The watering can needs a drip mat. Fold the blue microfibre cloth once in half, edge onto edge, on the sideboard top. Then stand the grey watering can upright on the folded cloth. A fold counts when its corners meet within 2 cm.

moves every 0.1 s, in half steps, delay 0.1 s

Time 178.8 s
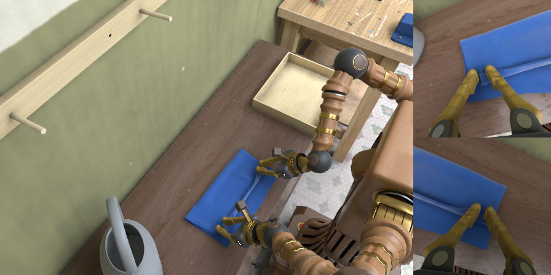C553 R553771423432566531542500591016e617690459 L520773372441568544560501580024e578682296

hold
hold
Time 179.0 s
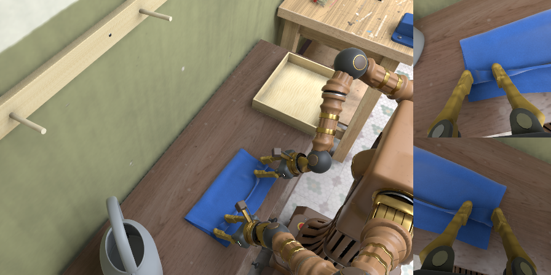C553 R553771423432566532542500591040e617690459 L520773372441568544560501580040e578682296

hold
L499486498e481484533
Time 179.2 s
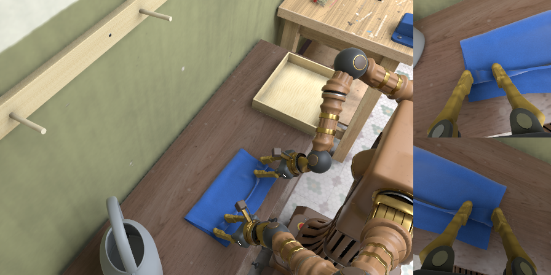C553 R553771423432566532542500591040e617690459 L520773372441568544560501580040e578682296

Le480472548
Le477460566
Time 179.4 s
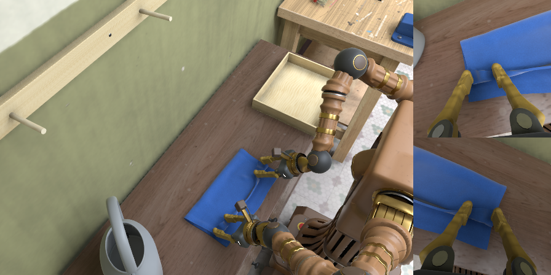C553 R553771423432566532542500591040e617690459 L520772372441567544560501580040e578681297

Le470460577
Le470460583
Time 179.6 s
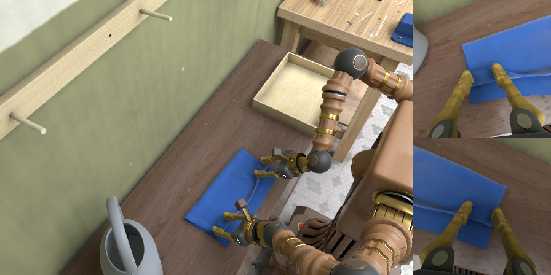C553 R553771423432566532542500591040e617690459 L519771372440566545560501580040e578678300

Le471460589
Le473464594
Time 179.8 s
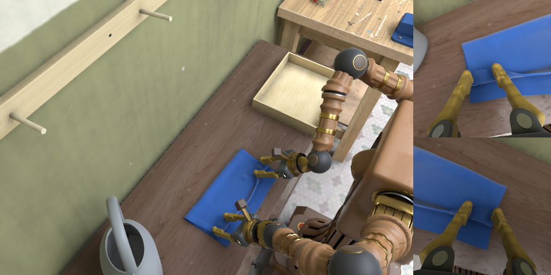C553 R553771423432566532542500591040e617690459 L519771372440566545560501580040e577674305

Le474466598
Le476470604
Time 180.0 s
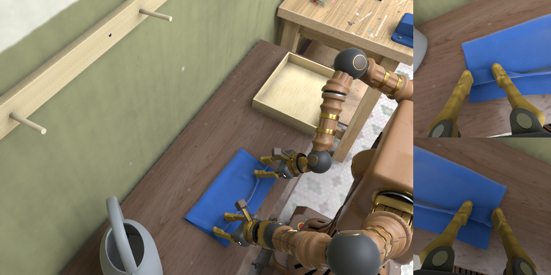C553 R553771423432566532542500591040e617690459 L519771372440566545560501580040e577670311

Le476474610
Le477478619
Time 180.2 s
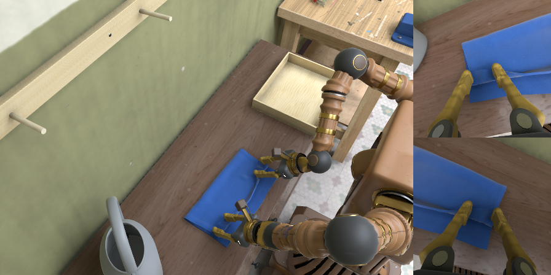C553 R553771423432566532542500591040e617690459 L519771372440566545560501580040e576666318

L501498497e477484627
Le480492636
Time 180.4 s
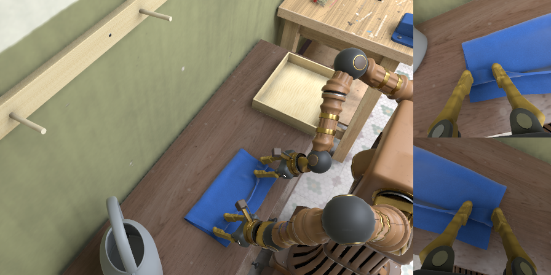C553 R553771423432566532542500591040e617690459 L519771372440567545560501580040e576663327

Le483502646
Le486514653
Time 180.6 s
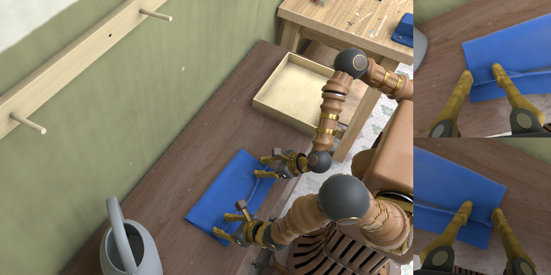C553 R553771423432566532542500591040e617690459 L519771372440567545560501580040e575661337

Le489526659
R504492499497500499504 L502494499499500498504e498532652
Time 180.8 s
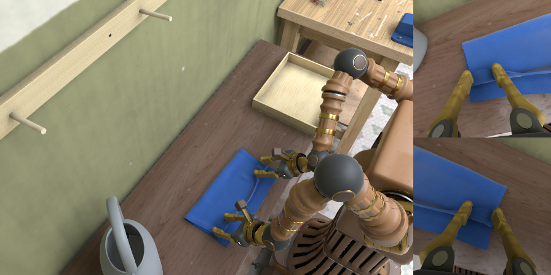C553 R553771423432566532542500591040e617690459 L519771372440567545560501580040e575661349

R503476497496500495500 L504476499498500494500e520516615
R506454498494500487500 L504454499493500490500e545486563
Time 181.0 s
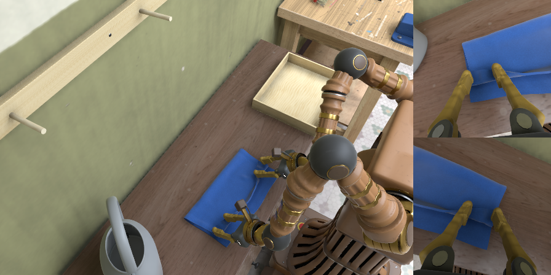C553 R553771423432567531542500591040e617690459 L519771372441567545560501580043e575662361

R506428498491500478500 L506426498486500481500e575454512
R507408496487500471500 L507408496481500473500e590438474
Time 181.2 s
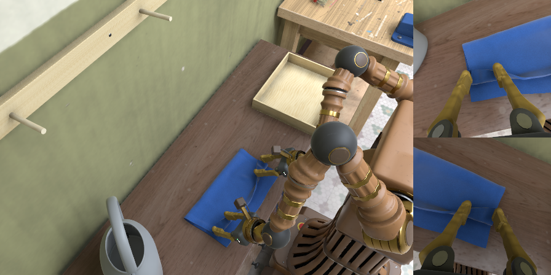C553 R553768423434569530542500591044e618688461 L520768372443569544561500580044e579661368

R507402496483500467500 L505402494476500472500e588448474
R507406496483500466500 L501402489475500474500e571474519
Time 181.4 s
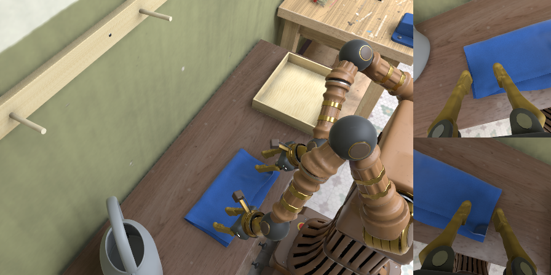C553 R553761423440575528543500591044e621684464 L520761373449576541561499579044e589655366

R507412496482500464500 L499408490474498472500
R508414498482500462500 L506412492473498467500
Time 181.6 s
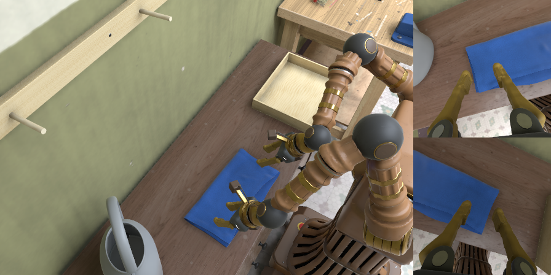C553 R554752422448582524543500590044e623682467 L520753372455582536561499579044e598651364

R508424498481500460500 L510426493471498463500
R509440495480500458500 L512442492471498461500
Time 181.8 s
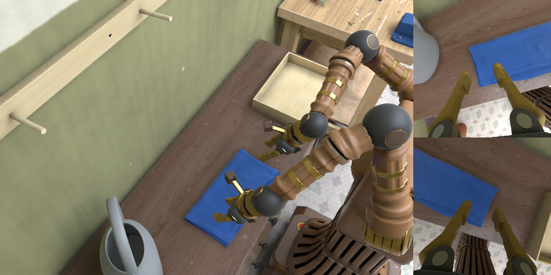C553 R554745422458588520543500590044e624681468 L520745372462588529561500579044e603651372

R507460496483500466500 L510464493475498468500
R505480496 L507482496485500480500
